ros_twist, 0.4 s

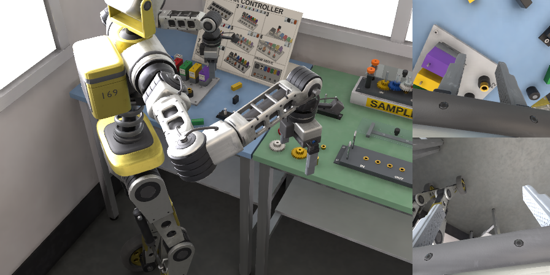R 290 -475 352, 0 0 -100, 0 -100 0, 110. L 375 264 107, -1 0 -100, -49 -87 0, 43. Base. Camera -230 -1254 1232, 26 70 -67, 92 -38 -4

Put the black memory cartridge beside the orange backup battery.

right_twist: {linear: {x: 0.000, y: 0.000, z: 0.000}, angular: {x: 0.00, y: 0.00, z: 0.00}}
right_gripper: {position: 0.110}
left_twist: {linear: {x: 0.108, y: -0.169, z: -0.025}, angular: {x: 0.00, y: -0.01, z: -1.19}}
left_gripper: {position: 0.043}
cmd_vel: {linear: {x: 0.000, y: 0.000}, angular: {z: 0.000}}
